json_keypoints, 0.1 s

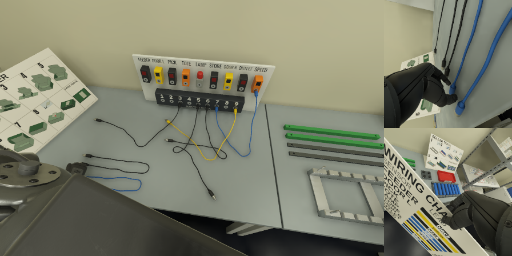R 287 -726 1273, -16 11 -98, 83 -52 -19, 0, tips 12 33 104, 18 43 105, 3 43 104, -11 41 102, -23 41 92. L 158 551 865, -18 63 -76, -95 -32 -3, 14, tips 13 -21 104, 13 -58 105, 5 -37 62, -8 -33 55, -18 -32 50. Base. Head 23 54. Camera 118 27 1532, 53 23 -81, 39 -92 0
{"right": {"points": [306.5, -738.9, 1390.7, 279.1, -720.8, 1274.9, 295.8, -731.2, 1271.0], "thumb": [12.3, 33.4, 103.9], "index": [18.4, 43.5, 105.0], "middle": [3.0, 42.5, 103.9], "ring": [-10.7, 40.6, 102.1], "little": [-23.3, 41.2, 91.7]}, "left": {"points": [180.4, 475.2, 956.0, 142.4, 545.2, 864.7, 174.3, 555.9, 865.8], "thumb": [12.8, -20.9, 104.3], "index": [12.9, -57.8, 105.0], "middle": [5.2, -36.7, 62.4], "ring": [-8.0, -33.3, 55.3], "little": [-17.9, -32.3, 50.0]}, "base": [0.0, 0.0, 0.000], "head": [0.400, 0.951]}

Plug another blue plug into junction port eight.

{"right": {"points": [306.4, -738.6, 1391.6, 279.0, -720.6, 1275.8, 295.6, -730.9, 1272.0], "thumb": [12.9, 63.5, 86.9], "index": [15.2, 23.6, 94.0], "middle": [3.9, 37.1, 101.1], "ring": [-9.6, 36.0, 100.2], "little": [-23.2, 41.0, 91.6]}, "left": {"points": [180.9, 475.1, 952.4, 142.8, 545.0, 861.0, 174.9, 555.8, 862.1], "thumb": [12.9, -20.6, 104.1], "index": [13.1, -58.2, 105.4], "ring": [-8.0, -33.1, 54.7], "little": [-17.4, -32.2, 49.4]}, "base": [-0.1, 0.0, 0.000]}
